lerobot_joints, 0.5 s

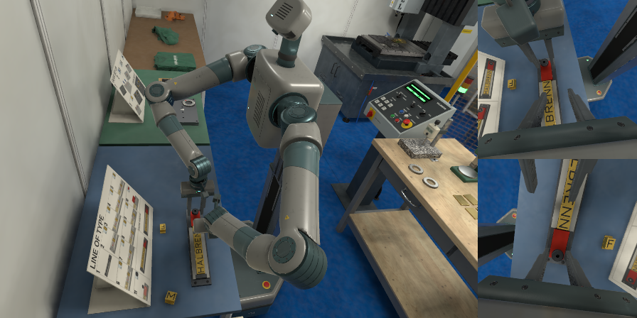R joints 73 -6 -118 105 -115 70 29, 350 119 893, 1 0 -100, 100 0 1, 42. L joints 73 71 -123 131 -113 33 -33, 324 250 941, -2 -50 -87, -100 5 0, 54. Torso joints 902. Camera 512 930 1910, -27 -72 -64, -96 24 14
{"right_j1.pos": 73.4, "right_j2.pos": -5.5, "right_j3.pos": -118.4, "right_j4.pos": 105.2, "right_j5.pos": -114.8, "right_j6.pos": 70.2, "right_j7.pos": 29.3, "right_grip.pos": 33, "left_j1.pos": 73.4, "left_j2.pos": 71.4, "left_j3.pos": -123.0, "left_j4.pos": 131.4, "left_j5.pos": -112.8, "left_j6.pos": 32.7, "left_j7.pos": -32.7, "left_grip.pos": 42, "t1.pos": 902.1}

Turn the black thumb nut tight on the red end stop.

{"right_j1.pos": 73.3, "right_j2.pos": -5.4, "right_j3.pos": -118.5, "right_j4.pos": 105.0, "right_j5.pos": -114.9, "right_j6.pos": 70.1, "right_j7.pos": 29.1, "right_grip.pos": 33, "left_j1.pos": 73.4, "left_j2.pos": 71.4, "left_j3.pos": -123.0, "left_j4.pos": 131.4, "left_j5.pos": -112.8, "left_j6.pos": 32.7, "left_j7.pos": -32.6, "left_grip.pos": 42, "t1.pos": 902.1}
